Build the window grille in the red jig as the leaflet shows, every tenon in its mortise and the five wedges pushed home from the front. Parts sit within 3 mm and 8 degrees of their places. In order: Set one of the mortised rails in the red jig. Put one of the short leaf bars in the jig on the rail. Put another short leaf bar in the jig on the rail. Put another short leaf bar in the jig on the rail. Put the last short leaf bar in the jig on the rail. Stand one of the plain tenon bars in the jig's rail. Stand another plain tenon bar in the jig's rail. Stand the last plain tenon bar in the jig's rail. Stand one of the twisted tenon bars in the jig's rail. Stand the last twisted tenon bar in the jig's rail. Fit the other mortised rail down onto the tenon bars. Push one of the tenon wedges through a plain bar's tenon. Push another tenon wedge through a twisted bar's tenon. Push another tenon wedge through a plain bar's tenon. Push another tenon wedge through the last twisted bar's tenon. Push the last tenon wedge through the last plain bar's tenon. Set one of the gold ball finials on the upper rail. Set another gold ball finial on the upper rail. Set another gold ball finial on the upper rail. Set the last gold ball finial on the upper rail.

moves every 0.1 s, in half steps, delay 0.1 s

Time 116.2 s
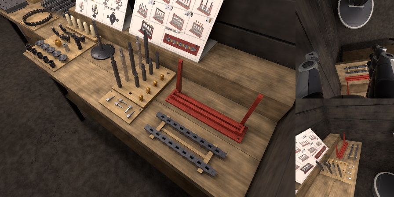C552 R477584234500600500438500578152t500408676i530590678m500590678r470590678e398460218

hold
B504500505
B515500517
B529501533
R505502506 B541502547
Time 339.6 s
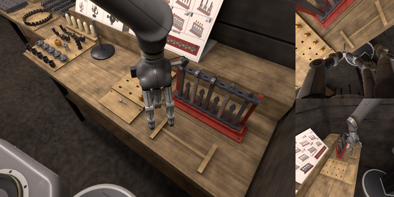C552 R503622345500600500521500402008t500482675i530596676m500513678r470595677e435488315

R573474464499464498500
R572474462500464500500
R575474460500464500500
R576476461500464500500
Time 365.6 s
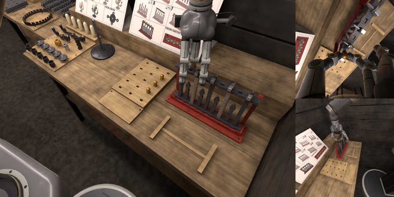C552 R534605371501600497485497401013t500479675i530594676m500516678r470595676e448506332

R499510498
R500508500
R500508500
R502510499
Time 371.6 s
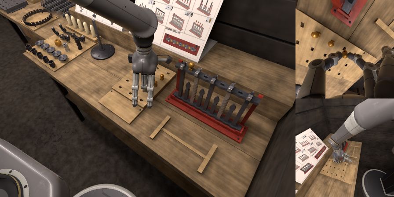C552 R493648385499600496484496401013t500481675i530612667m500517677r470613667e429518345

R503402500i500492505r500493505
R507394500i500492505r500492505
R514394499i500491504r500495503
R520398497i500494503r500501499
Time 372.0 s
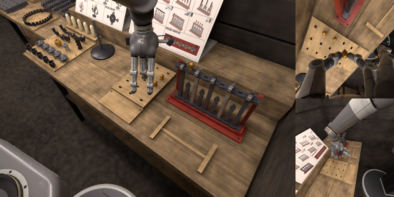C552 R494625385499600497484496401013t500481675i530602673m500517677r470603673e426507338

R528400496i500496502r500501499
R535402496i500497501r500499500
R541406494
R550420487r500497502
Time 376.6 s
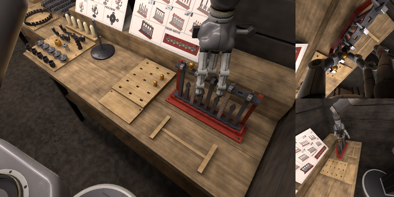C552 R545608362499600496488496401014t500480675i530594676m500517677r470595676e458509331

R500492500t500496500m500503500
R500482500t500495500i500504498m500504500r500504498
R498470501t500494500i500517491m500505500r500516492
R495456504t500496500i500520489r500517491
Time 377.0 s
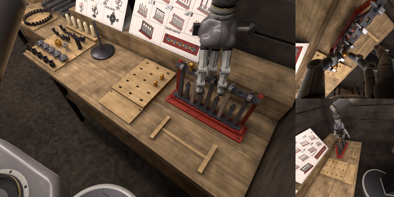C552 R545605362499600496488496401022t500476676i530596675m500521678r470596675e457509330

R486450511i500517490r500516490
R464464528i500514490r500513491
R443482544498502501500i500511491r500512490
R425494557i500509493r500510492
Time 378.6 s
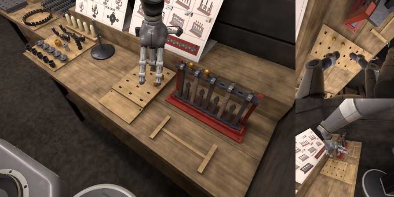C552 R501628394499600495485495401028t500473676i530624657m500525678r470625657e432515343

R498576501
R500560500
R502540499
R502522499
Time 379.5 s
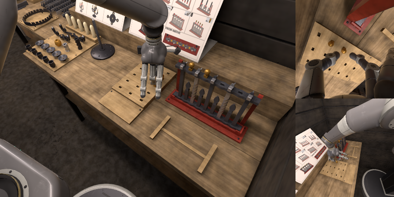C552 R501646395499600495484495401028t500473676i530624657m500525678r470625657e434525349

R500514500502492499500
R499528498503488500500
R499532498501492502500
R500526500t500504500m500497500
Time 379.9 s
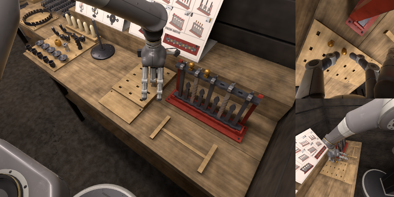C552 R501650395499600496489496401028t500473676i530624657m500525678r470625657e435526349

R498516501m500496500
R500508500t500504500
Rt500504500m500496500
R500502500t500504500m500496500
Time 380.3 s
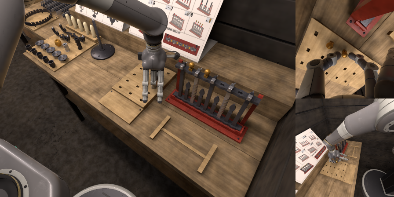C552 R501653395499600496490496401021t500477676i530624657m500521678r470625657e436528350

Rt500504500m500496500
Rt500504500m500496500
Rt500501499m500497499
Rt500505498i500497502m500491497r500495504
R502498499t500509496i500493506m500485493r500493506
R503486500t500511496i500493506m500484493r500493506
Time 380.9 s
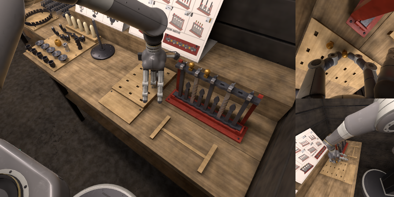C552 R501653395499600496490496401016t500479676i530624658m500518678r470624657e436528350

R503470500t500511496i500492506m500484494r500492506
R500452500i500492506r500492506
R499438498i500492506r500492506
R500418500i500492505r500492505
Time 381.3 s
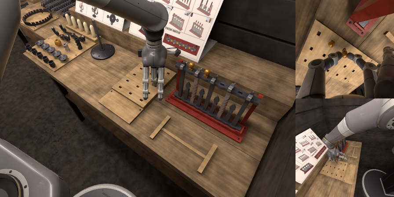C552 R502647395499600496490496401014t500480675i530614665m500517677r470614665e435525348

R502402499i500492505r500492505
R506396495i500493504r500492505
R511398491i500492504r500492505
R514400489
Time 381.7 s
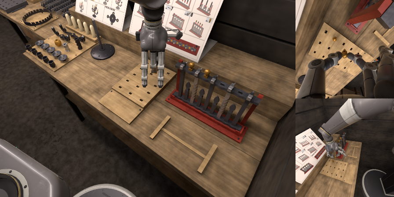C552 R502627394499600497490497401014t500480675i530605671m500517677r470605671e433514343

R520398487498502501500i500494503
R523398487i500494503
R529402485498502501500
R541418471498502501500
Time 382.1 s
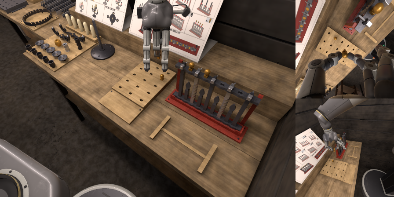C552 R506604392499600497489496401013t500480675i530598675m500517677r470600675e433505336

R559438455498502501500
R572466442498502501500
R579488439
R581500435500502500500
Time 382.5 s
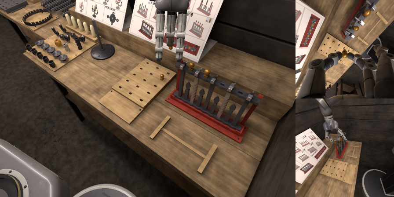C552 R518590383499600496488496401013t500480675i530595676m500517677r470599675e439502331

R583500434
R584500433500502500500
R586500434
R582502437500502500500
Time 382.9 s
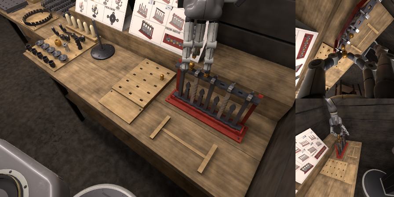C552 R537590368498600496486496401013t500480675i530595676m500517677r470599675e451503328

R579504439
R565518447500502500500
R550534459
R529540478
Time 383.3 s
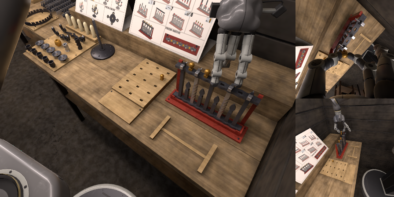C552 R552591357497600496485495401013t500480675i530595676m500517677r470599675e463507325

R510540493
R499528498
R497514500
hold
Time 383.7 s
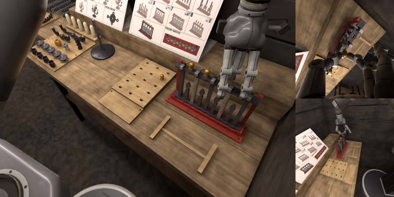C552 R557601352497600496485495401013t500480675i530595676m500517677r470599675e467511326

R500502500
R500500500
hold
R500498500499500498500
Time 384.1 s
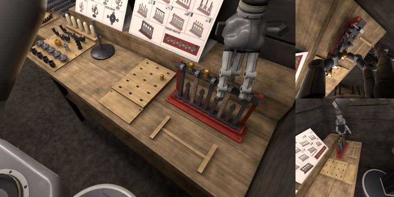C552 R557601352497600496485495401013t500480675i530595676m500517677r470599675e467511326

R498502501498496497500
R496506501498492497500
R496508501498494497500
R497508500
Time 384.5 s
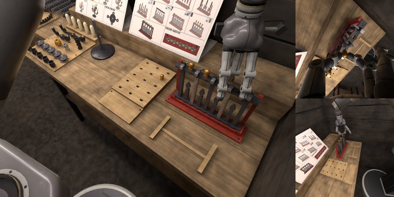C552 R557602353499600494488494401013t500480675i530595676m500517677r470599675e466510327

R497510500499498498500
R499510498
R500510500
R500510500
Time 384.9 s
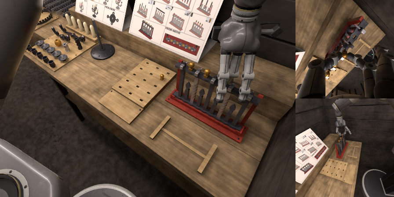C552 R556604353501600493490494401013t500480675i530595676m500517677r470599675e465511327

R500512500
R500512500
R500510500
R500508500
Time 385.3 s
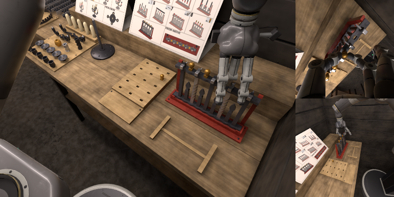C552 R556607353501600493490493401013t500480675i530595676m500517677r470599675e465512328

R498508501
R498508501
R500500500
hold
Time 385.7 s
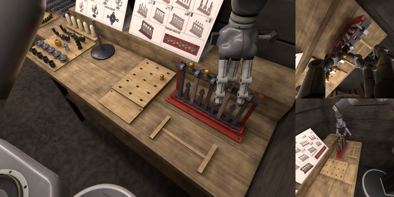C552 R556608353501600494490494401013t500481675i530595676m500517677r470599675e465512328

hold
hold
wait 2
R500498500t500509497m500485494
Rt500504499m500493498
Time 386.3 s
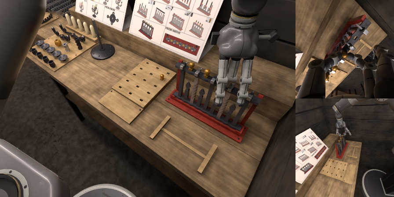C552 R556608353501600493490494401013t500481675i530595676m500517677r470599675e465512328

R500496500t500499500m500501500
R500492500t500498500m500502500
R500482500t500497500m500503500
R497470500t500496500m500503500
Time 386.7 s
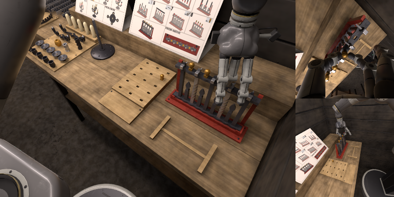C552 R557607353501600493490494401017t500479675i530595676m500519678r470599675e465512328

R492456503t500496500i500511494m500505500r500509494
R486448511t500496500i500517491r500515491
R470462533i500520487m500503500r500520487
R452484552498502501500i500516489r500515489
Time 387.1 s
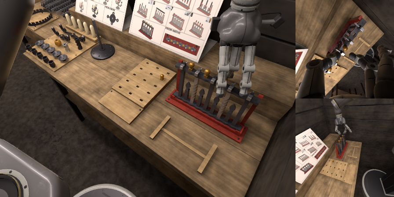C552 R555598354501600494490494401025t500475675i530603672m500523678r470606671e463508327

R437498569i500513490
R429500578501502502500t500499500i500509493r500505496
R426498577i500506495r500507494
R427500576501502502500r500508493
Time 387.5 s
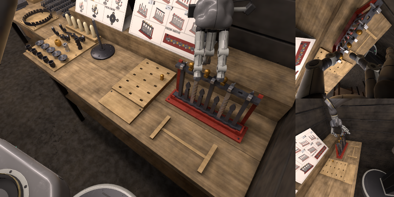C552 R540596370500600494488494401028t500473675i530622659m500524678r470618663e454507330

R427502576i500502498r500505496
R427504576500502500500
R429514575
R435530573501502502500
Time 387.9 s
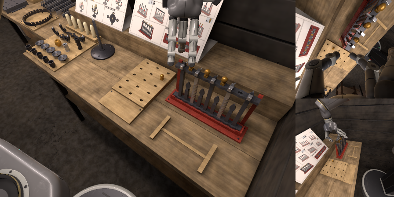C552 R524597386500600494486494401028t500473676i530624657m500524678r470624657e445508335

R449556565
R460576556503502500500
R470590543
R478594534
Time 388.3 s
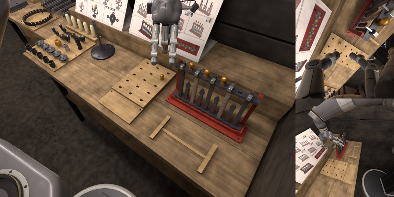C552 R512610400499600494485494401028t500473676i530624657m500524678r470624657e440515341

R487594523
R493590513503502500500
R496586505
R501582502
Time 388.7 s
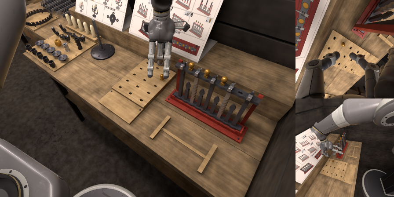C552 R509631405499600495484495401028t500473676i530624657m500524678r470624657e440525348

R503568500
R502548499
R499526498
R500514500
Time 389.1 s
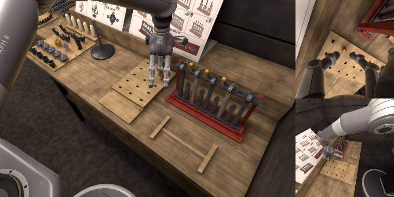C552 R510643405499600495484495401028t500473676i530624657m500524678r470624657e442533351

R500506500
hold
hold
hold
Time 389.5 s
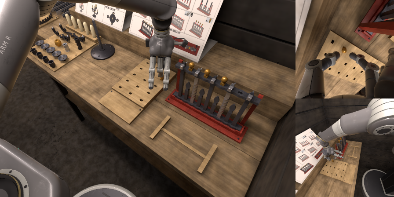C552 R510645405499600496484496401028t500473676i530624657m500524678r470624657e442534351

hold
R503508500500494500500
R503518500498490501500
R500528500498492501500
R500532500500496500500
